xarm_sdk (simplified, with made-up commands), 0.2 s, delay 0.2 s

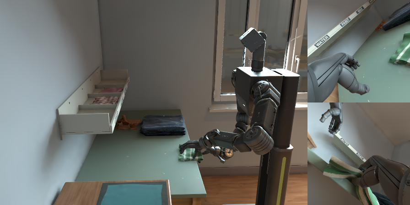R 365 -62 19, 93 -1 -38, 38 0 93, 0, tips 14 30 105, 20 43 106, 5 41 106, -11 38 102, -24 87 86. L 444 144 120, 30 -15 -94, -85 40 -34, 56, tips 13 -5 104, 18 -74 105, 3 -74 105, -11 -74 102, -24 -76 91. Base. Camera 617 1499 867, 1 -95 -31, -100 0 -2
right.set_servo_cartesian([365.3, -62.4, 18.9, 112.3, 0.1, 89.7])
right.set_gripper_position(0)
right.move_thumb(14.4, 29.5, 104.8)
right.move_index(19.7, 42.6, 105.7)
right.move_middle(4.6, 41.1, 106.2)
right.move_ring(-10.5, 37.9, 102.4)
right.move_little(-23.6, 86.8, 86.4)
left.set_servo_cartesian([444.2, 143.8, 119.9, -160.3, -0.3, -115.2])
left.set_gripper_position(595)
left.move_thumb(12.6, -4.7, 104.4)
left.move_index(17.6, -73.6, 104.9)
left.move_middle(3.2, -73.9, 104.9)
left.move_ring(-10.7, -74.4, 102.4)
left.move_little(-23.5, -75.8, 91.2)
base.move(0.0, 0.0, 0.0)

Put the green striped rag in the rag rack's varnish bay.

right.set_servo_cartesian([377.5, -60.7, 51.0, 116.8, -0.2, 90.2])
right.move_thumb(15.6, 54.6, 93.5)
right.move_index(15.6, 27.4, 98.6)
right.move_middle(3.6, 33.3, 101.3)
right.move_ring(-10.5, 37.6, 102.3)
right.move_little(-23.6, 86.9, 86.7)
left.set_servo_cartesian([444.2, 143.7, 119.8, -160.3, -0.2, -115.2])
left.set_gripper_position(593)
left.move_thumb(12.5, -4.7, 104.4)
left.move_index(17.6, -73.9, 104.8)
left.move_middle(3.1, -73.3, 104.6)
left.move_ring(-10.7, -74.2, 102.4)
base.move(-0.2, 0.0, 0.0)
